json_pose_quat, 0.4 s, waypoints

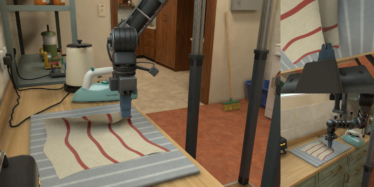R 564 98 69, 0 0 -100, -11 -99 0, 2. Camera 794 808 370, -35 -89 -30, -93 37 0
{"arm": {"position": [0.564, 0.098, 0.069], "rotation": [0.001, 0.999, -0.053, 0.002], "gripper": 0.002}}

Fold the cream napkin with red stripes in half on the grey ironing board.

{"arm": {"position": [0.567, 0.124, 0.046], "rotation": [-0.001, 0.999, -0.053, 0.003], "gripper": 0.005}}
